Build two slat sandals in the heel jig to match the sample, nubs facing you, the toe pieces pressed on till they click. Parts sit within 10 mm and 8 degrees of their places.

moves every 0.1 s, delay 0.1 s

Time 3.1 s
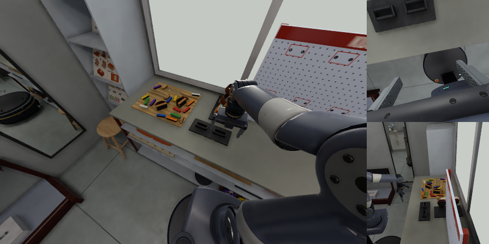C551 R547621330500600500593500463110e545526254 E522551

hold
B500502500
B501508499
R500500500 B502515498
B503523497
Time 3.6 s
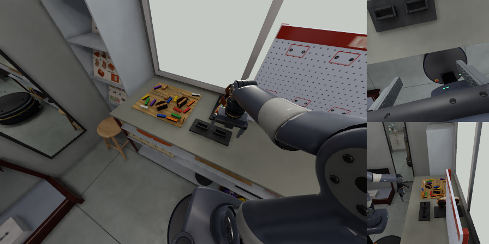C551 R547621331500600500593500463110e545526254 E522551

B504531497
B505538496
B505543495
B506549494
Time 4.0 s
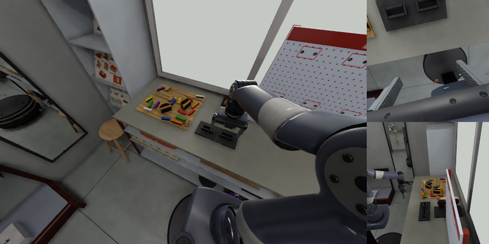C551 R547621330500600500593500463110e547526253 E522551

B507555494
B508560493
B508563493
B508566493
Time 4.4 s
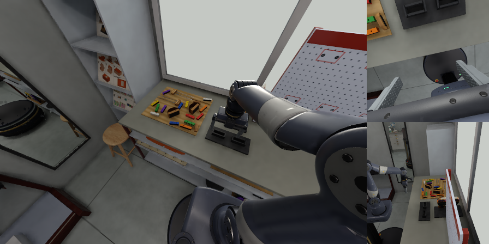C551 R547621331500600500593500463110e548526252 E522551

B509569492
B509571492
B509571492
B509570492
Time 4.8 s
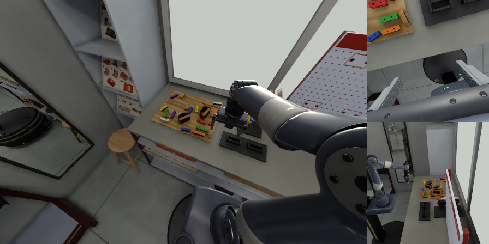C551 R547621330500600500593500463110e548526252 E522551

B509569492
B508567492
B508563493
B508559493
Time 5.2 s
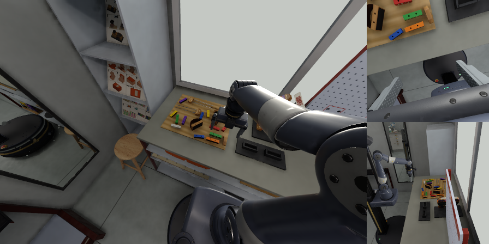C551 R547621330500600500593500463110e548526252 E522551

B507555494
B506550494
B505543495
B505537496
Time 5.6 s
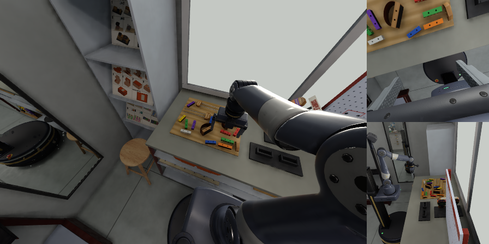C551 R547621330500600500593500463110e547526253 E522551

B504531497
B503524497
B502516498
B501507499
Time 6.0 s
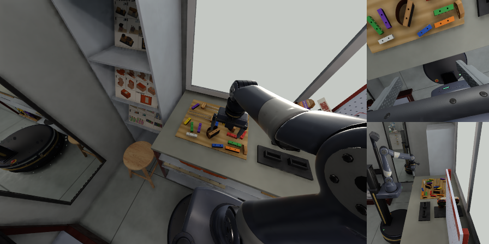C551 R547621330500600500593500463110e546526253 E522551

hold
hold
hold
hold
